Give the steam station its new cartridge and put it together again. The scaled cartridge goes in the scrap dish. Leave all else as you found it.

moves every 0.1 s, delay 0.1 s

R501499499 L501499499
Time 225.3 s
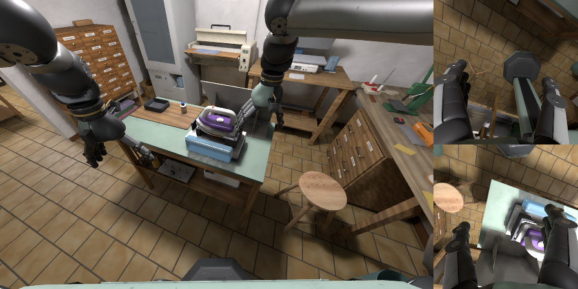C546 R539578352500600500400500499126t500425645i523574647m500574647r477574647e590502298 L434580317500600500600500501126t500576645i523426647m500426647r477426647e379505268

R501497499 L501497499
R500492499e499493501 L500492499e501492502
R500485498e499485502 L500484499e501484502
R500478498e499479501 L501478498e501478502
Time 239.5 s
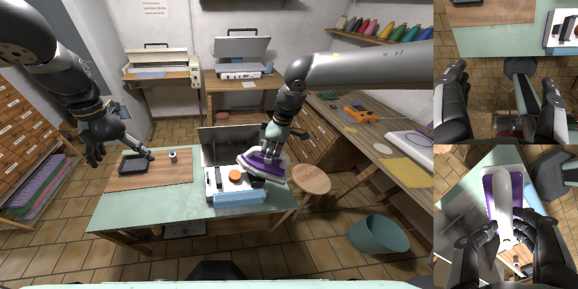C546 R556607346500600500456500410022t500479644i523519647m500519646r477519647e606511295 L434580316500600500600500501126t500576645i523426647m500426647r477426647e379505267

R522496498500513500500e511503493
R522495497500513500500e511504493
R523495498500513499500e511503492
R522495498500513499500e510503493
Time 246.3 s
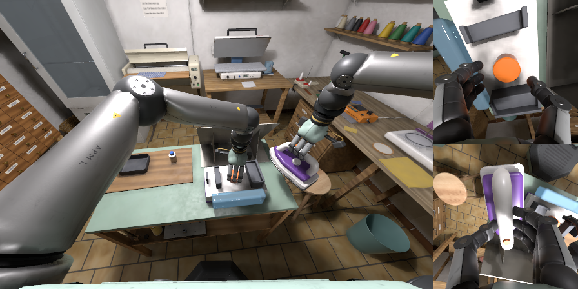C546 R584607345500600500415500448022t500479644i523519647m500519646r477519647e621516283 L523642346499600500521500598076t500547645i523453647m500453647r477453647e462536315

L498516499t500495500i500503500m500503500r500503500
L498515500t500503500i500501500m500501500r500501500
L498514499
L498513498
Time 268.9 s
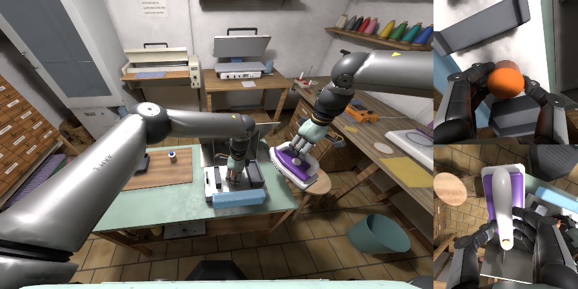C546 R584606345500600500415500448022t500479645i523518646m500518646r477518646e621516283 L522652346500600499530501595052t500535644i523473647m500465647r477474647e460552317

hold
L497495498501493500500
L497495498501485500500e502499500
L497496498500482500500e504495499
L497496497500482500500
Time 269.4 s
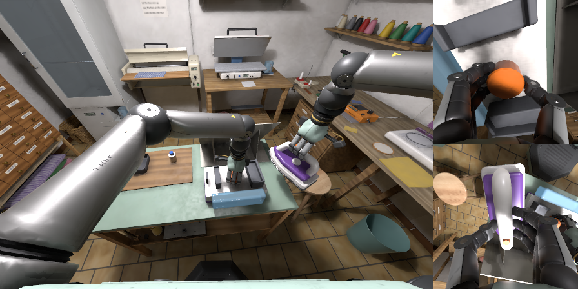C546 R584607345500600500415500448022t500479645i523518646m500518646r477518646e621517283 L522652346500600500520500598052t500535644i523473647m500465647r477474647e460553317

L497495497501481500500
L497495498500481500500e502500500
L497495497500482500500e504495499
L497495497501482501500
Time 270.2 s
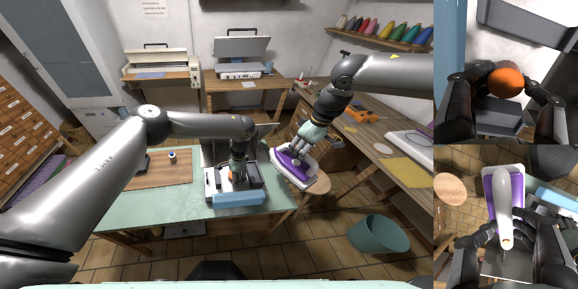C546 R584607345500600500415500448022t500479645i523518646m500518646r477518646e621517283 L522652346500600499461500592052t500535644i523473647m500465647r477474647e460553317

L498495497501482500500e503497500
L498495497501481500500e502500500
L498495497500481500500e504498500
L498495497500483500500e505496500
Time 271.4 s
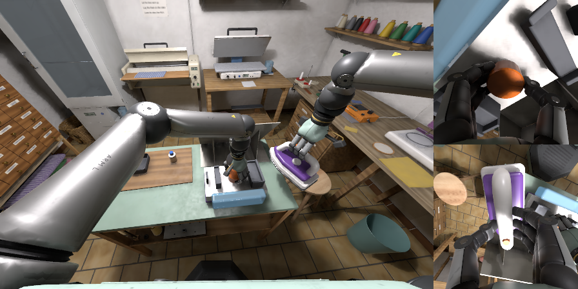C546 R584606345500600500415500448022t500479645i523518646m500518646r477518646e621516283 L522651347500600500418500558052t500535644i523473647m500465647r477473647e460552317

L498495497500482501500e506498500
L498495497500482501500e505502499
L498495497500482500500e502503500
L498495497500482500500e503500500
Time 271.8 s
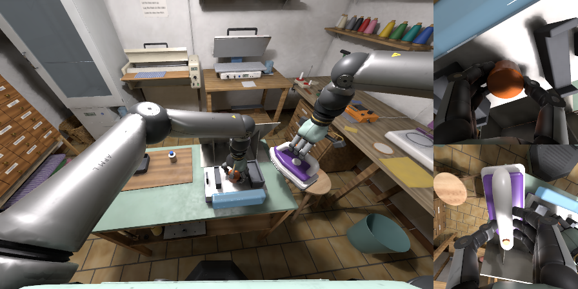C546 R584607345500600500415500448022t500479645i523518646m500518646r477518646e621516283 L522652347500600500407500536052t500535644i523473647m500465647r477473647e460552317

L498495497500481500500t500468490m500518496e504496499
L499495497500481501500
L499495497500482501500
L499495497501482500500e503498500
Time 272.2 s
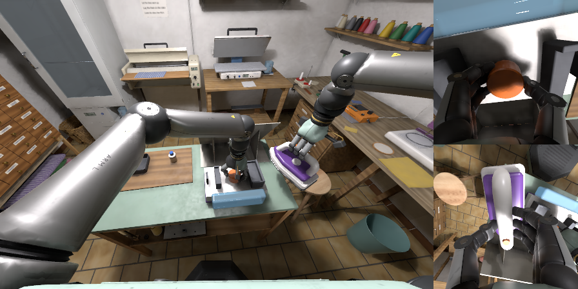C546 R584607345500600500415500448022t500479645i523518646m500518646r477518646e621516283 L522652347500600499400500509052t500535644i523473647m500465647r477473647e460552317

L498495497501481500500e503495500
L498495497500481500500e503498500
L499495497500482500500
L499495497500483500500
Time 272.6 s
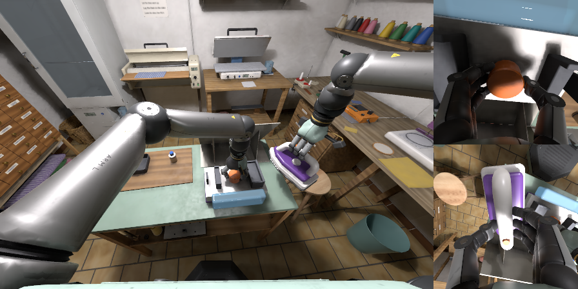C546 R584607345500600500415500448022t500479645i523518646m500518646r477518646e621517283 L522652347500600500402500481052t500534645i523473647m500465647r477473647e460552317

L499495497500490500500
L499495497500497500500
hold
hold
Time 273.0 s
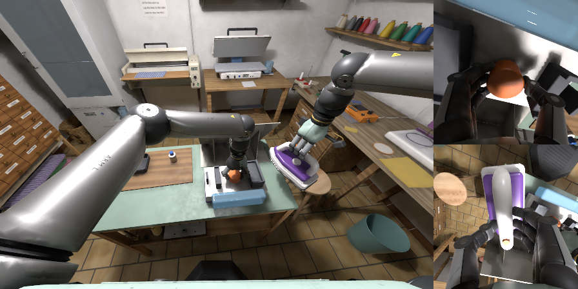C546 R584607345500600500415500448022t500479645i523518646m500518646r477518646e621516283 L522652347500600500406500465052t500535645i523473647m500465647r477473647e459553317

L499495497500493500500e505495499
L499495497500485500500e505495500
L499495497500482500500e504499499
L499495498500482500500e504501499
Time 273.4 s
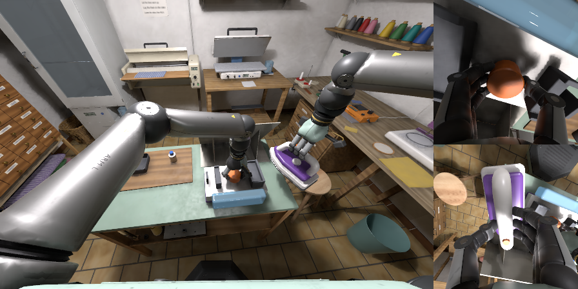C546 R584606345500600500415500448022t500479645i523518646m500518646r477518646e621516283 L522652347500600500412500452052t500535645i523473647m500465647r477473647e460552317

L499495498500481500500e504499500
L499495497500482500500e504497500
L499495498500482500500e504499499
L499495498500482500500
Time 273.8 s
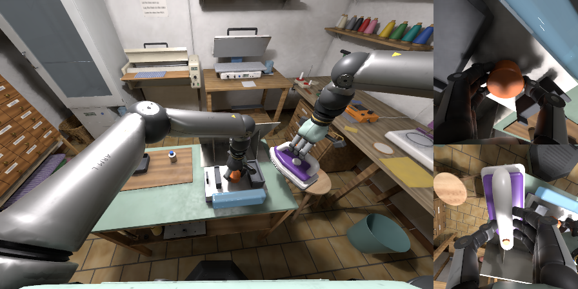C546 R584606345500600500415500448022t500479645i523518646m500518646r477518646e621516283 L522651347500600500426500432052t500534645i523473647m500465647r477473647e460551317

L499495498500481500500
L499495498500481500500e504500499
L499495498500482500500e505495499
L499495498500482500500e504498499
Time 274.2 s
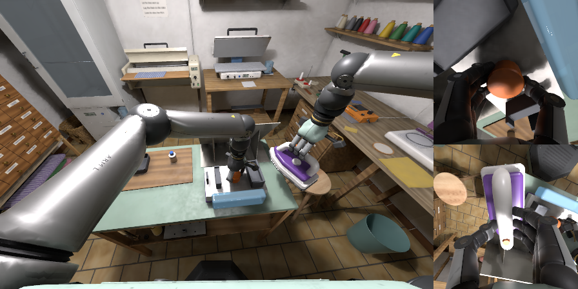C546 R584607345500600500415500448022t500479645i523518646m500518646r477518646e621516283 L522652347500600500451500413052t500535645i523473647m500465647r477473647e460552317

L499495498500482500500e503502500
L499495498500482500500
L499495498500482500500
L499495498500483500500
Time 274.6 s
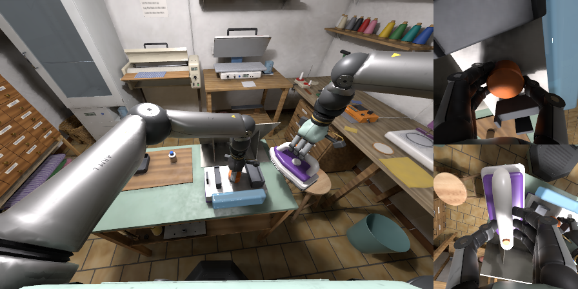C546 R584607345500600500415500448022t500479645i523518646m500518646r477518646e621516283 L522651347500600500474500404052t500535645i523473647m500465647r477473647e460553317

L499495498500490500500
L499495498500496500500
hold
hold
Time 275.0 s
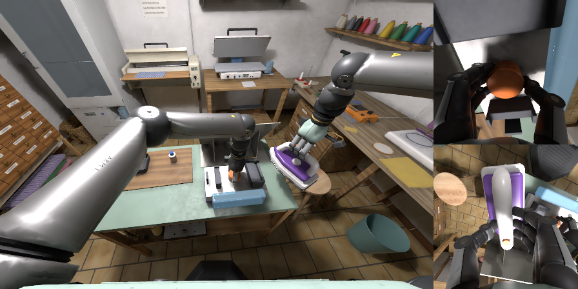C546 R584606345500600500415500448022t500479645i523518646m500518646r477518646e621516283 L522651347499600500490500401052t500535645i523473647m500465647r477473647e460554317

L499497498t500483496i500509498m500509498r500509498
L499498498t500501500i500501500m500501500r500501500
Li500499500m500499500r500499500
hold
Lt500500499i500499500m500499500r500499500
Lt500501500i500499500m500499500r500499500
Lt500504500i500495500m500495500r500495500
Lt500509500i500487499m500492500r500487499
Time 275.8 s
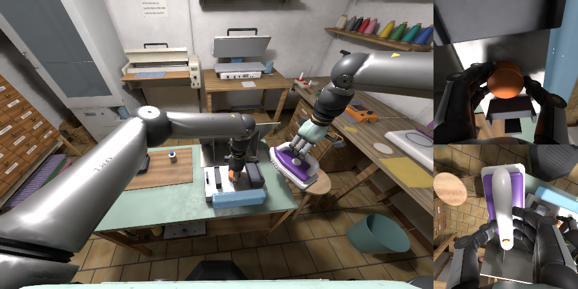C546 R584607345500600500415500448022t500479645i523518646m500518646r477518646e621517283 L522651347499600500490500401057t500538645i523471647m500463647r477470647e460554317

Lt500509500i500486499m500491500r500484499
Lt500506500i500490500m500495500r500490500
Lt500501500m500499500r500496500
Li500499500m500502500
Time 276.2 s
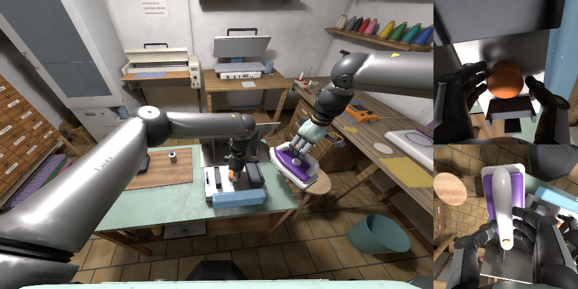C546 R584607345500600500415500448022t500479645i523518646m500518646r477518646e621516283 L522651347499600500490500401073t500545645i523458647m500455647r477457647e460554317

L498499499
hold
hold
L498499498
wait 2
L499494498500506500500
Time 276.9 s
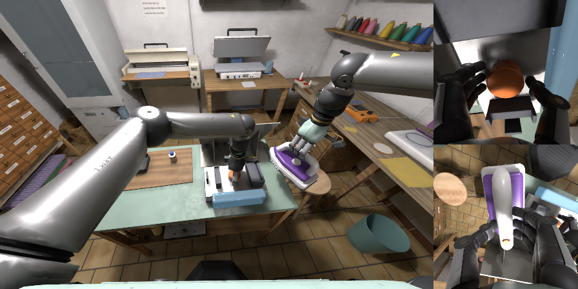C546 R584607345500600500415500448022t500479645i523518646m500518646r477518646e621516283 L522651347499600500490500401071t500545645i523457647m500456647r477457647e460554317

L499489498500512500500
L499487498500516499500
L498488499500520499500
L498492499500531500500e506487498
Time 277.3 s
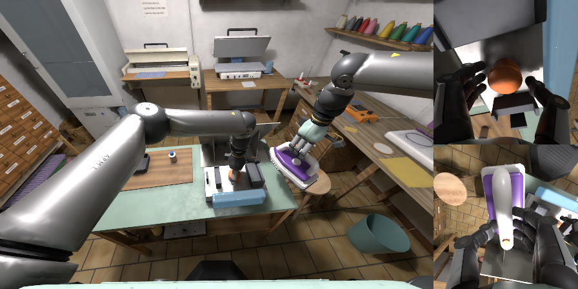C546 R584607345500600500415500448022t500479645i523518646m500518646r477518646e621516283 L522648347500600500475500403071t500545645i523457647m500456647r477457647e459551317

L499496499500542500500e507485498
L500498498500547500500e509486497
L499498498500549500500
L498498499500548500500
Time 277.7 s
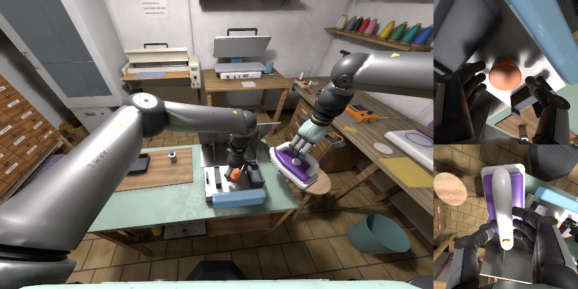C546 R584606345500600500415500448022t500479645i523518646m500518646r477518646e621516283 L522646347499600500420499440071t500545645i523457647m500456647r477457647e461544317

L498499499500548500500
L498499499500549499500e508486496
L499499498500549499500
L499498498500549500500e505496498
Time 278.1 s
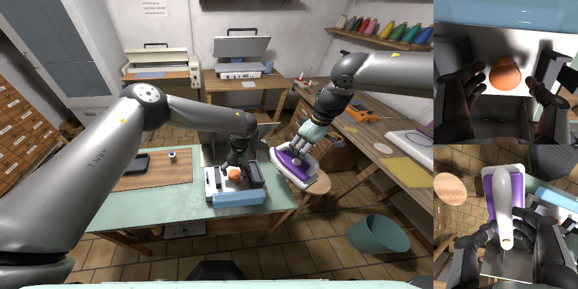C546 R584606345500600500415500448022t500479645i523518646m500518646r477518646e621516283 L522646347500600500400500508071t500545645i523457647m500456647r477457647e463537315

L499498498500549500500e503504500
L498499499500548500500e502503500
L498500499500549500500e503500499
L499499498500549500500e502503500
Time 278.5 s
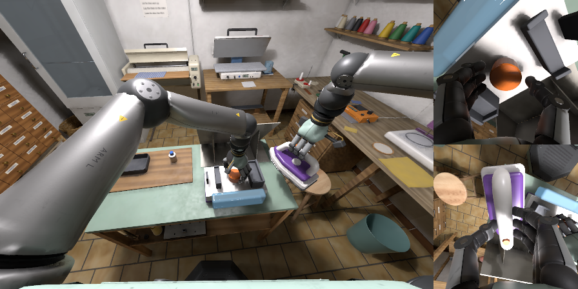C546 R584606345500600500415500448022t500479645i523518646m500518646r477518646e621516283 L522646347500600500431500572071t500545645i523457647m500456647r477457647e464537315

L499498498500549500500e503504500
L498499498500548500500
L498499498500548500500e503500499
L499498498500549500500e500506501
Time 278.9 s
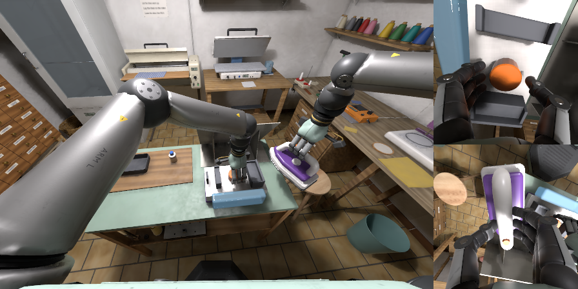C546 R584606345500600500415500448022t500479645i523518646m500518646r477518646e621517283 L522647346499600500497500600071t500545645i523457647m500456647r477457647e464537315

L499499499500549499500
L499499499500548499500e502502500
L498499498500549500500e502503500
L498499498500548500500e504501499
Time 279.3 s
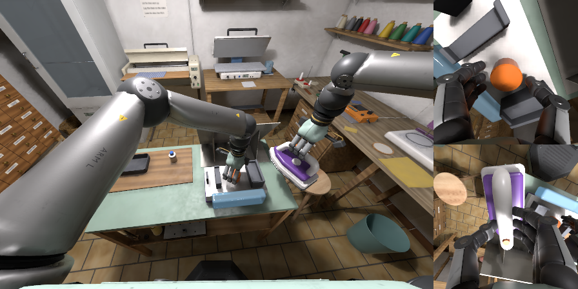C546 R584606345500600500415500448022t500479645i523518646m500518646r477518646e621517283 L522646347500600500565500576071t500545645i523457647m500456647r477457647e463538315

L499499499500548500500e504501499
L499498499500549500500e502503500
L499498499500549500500e502503500
L499499498500548500500e502503500
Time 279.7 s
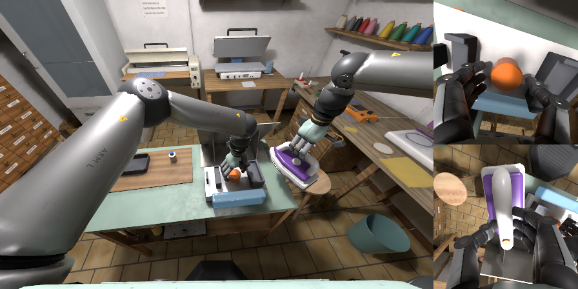C546 R584606345500600500415500448022t500479645i523518646m500518646r477518646e621516283 L522646347499600500598501522071t500545645i523457647m500456647r477457647e464537315

L498499498500549500500e501502500
L498499498500548499500e503499499
L499500499500546499500e504500499
L499505498500536500500
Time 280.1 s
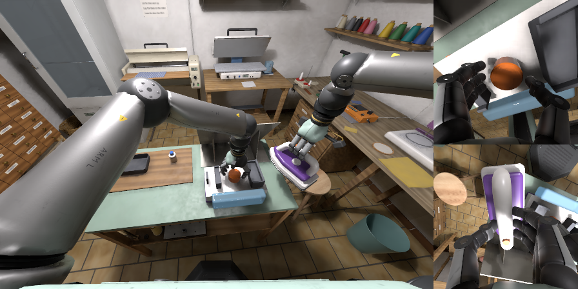C546 R584606345500600500415500448022t500479645i523518646m500518646r477518646e621516283 L522646347500600500587500451071t500545645i523457647m500456647r477457647e464537315

L498510499500524500500
L499511499500516500500
L499509499500510500500
L499504498501505499500
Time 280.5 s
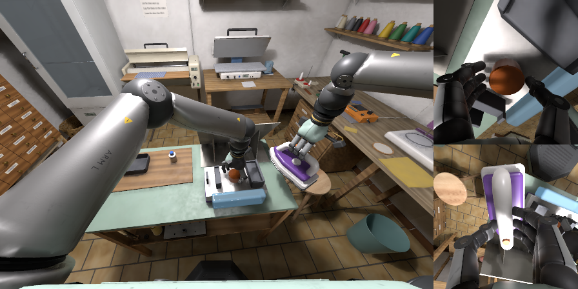C546 R584606345500600500415500448022t500479645i523518646m500518646r477518646e621516283 L522651347499600500558500419071t500545645i523457647m500456647r477457647e466538314

hold
L498499499500500500500
hold
L499499498
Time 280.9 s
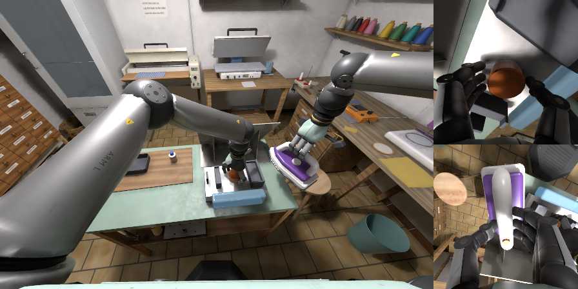C546 R584606345500600500415500448022t500479645i523518646m500518646r477518646e621516283 L522652347500600500556500417071t500545645i523457647m500456647r477457647e466538315

Lt500498500i500502500m500502500r500502500
Lt500495500i500505500m500505500r500505500
hold
Lt500495500i500505500m500505500r500505500
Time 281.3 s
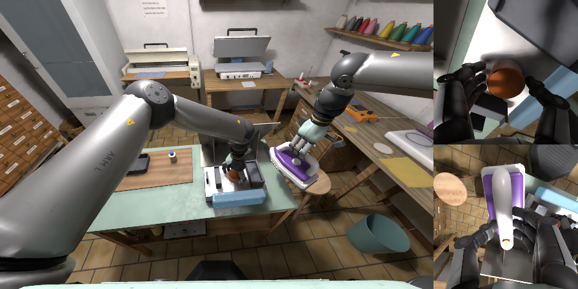C546 R584606345500600500415500448022t500479645i523518646m500518646r477518646e621516283 L522652347500600500556500417068t500543645i523459647m500458647r477458647e466538315

Lt500495500i500505500m500505500r500505500
Lt500495500i500505500m500505500r500505500
Lt500495500i500505500m500505500r500505500
Lt500501500i500505500m500501500r500505500
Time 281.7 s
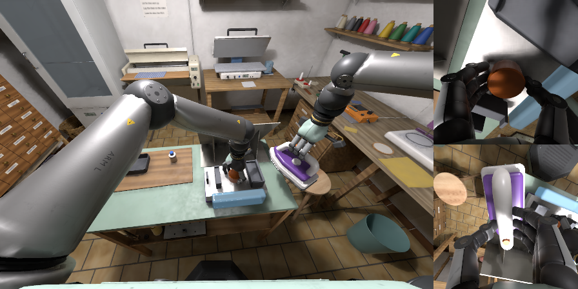C546 R584606345500600500415500448022t500479645i523518646m500518646r477518646e621516283 L522652347500600500556500417058t500539645i523465647m500463647r477464647e466538315

Lt500501500i500505500r500505500
Li500505500r500505500
Li500505500r500506500
Li500505500r500506500
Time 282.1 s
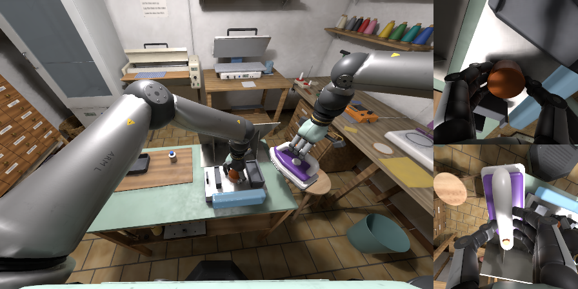C546 R584606345500600500415500448022t500479645i523518646m500518646r477518646e621516283 L522652347500600500556500417058t500539645i523470647m500464647r477469647e466538315

Li500501500r500506500
Lr500506500
Lr500506500
Lt500488498i500507498m500506499r500506498
Lt500475494i500514496m500513497r500511496
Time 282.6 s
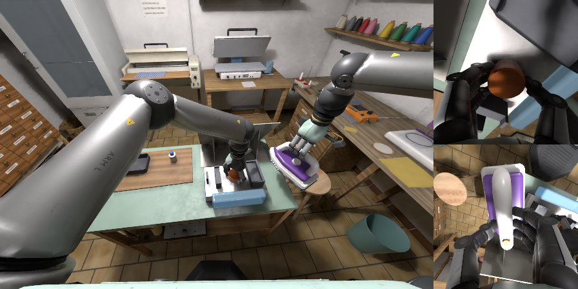C546 R584606345500600500415500448022t500479645i523518646m500518646r477518646e621516283 L522652347500600500556500417054t500537645i523473646m500465646r477477647e466538315

Lt500466489i500518495m500518496r500516494
Lt500468490
Lt500467489i500519495m500518496r500517494
Lt500468490
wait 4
L500498499
hold
hold
L500496499500492500500
L500494499500483500500
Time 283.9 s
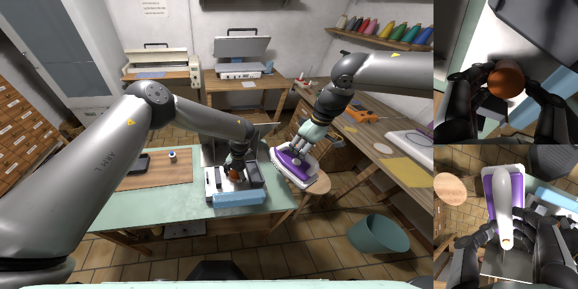C546 R584606345500600500415500448022t500479645i523518646m500518646r477518646e621516283 L522652347499600500559500420053t500536644i523474646m500465646r477477646e466539315

L500494499500480499500
L500494499501480499500
L500494499501479500500
L500494499500480500500
